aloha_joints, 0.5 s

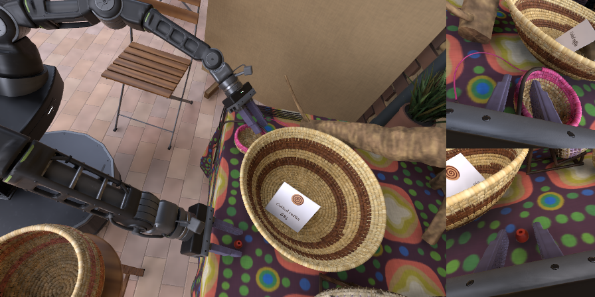R joints 0 51 -14 78 -18 -11 5, 827 -279 21, 87 0 -50, 0 -100 0, 43. L joints 14 69 33 46 -11 22 -44, 874 95 54, 73 -46 -50, -50 -86 7, 33. Torso joints 373. Camera 711 -438 659, 7 57 -82, 98 11 15
[0.251, 1.209, 0.573, 0.802, -0.192, 0.382, -0.760, 0.30, 0.007, 0.886, -0.241, 1.359, -0.320, -0.184, 0.091, 0.39, 0.373]

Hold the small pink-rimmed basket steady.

[0.229, 1.262, 0.577, 0.719, -0.194, 0.408, -0.775, 0.30, 0.022, 0.921, -0.225, 1.307, -0.327, -0.170, 0.093, 0.39, 0.373]
